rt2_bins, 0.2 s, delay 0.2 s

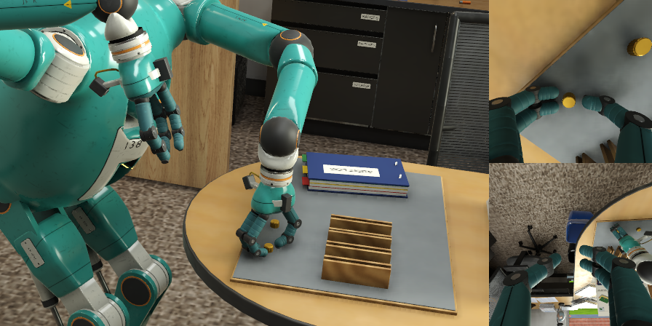R 415 -394 1033, 36 8 -93, -25 97 -1, 27, tips 0 -23 146, 12 21 147, -12 21 147. L 495 -129 743, 0 0 -100, 47 88 -1, 30, tips 0 24 129, 12 -23 131, -12 -23 131. Base. Camera 971 -1397 1521, -36 84 -40, 91 42 6

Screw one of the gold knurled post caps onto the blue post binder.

0 128 128 128 128 128 128 201 128 128 128 128 128 128 128 128 128 128 128 128 128 128 128 217 128 128 128 128 129 128 128 129 128 128 128 128
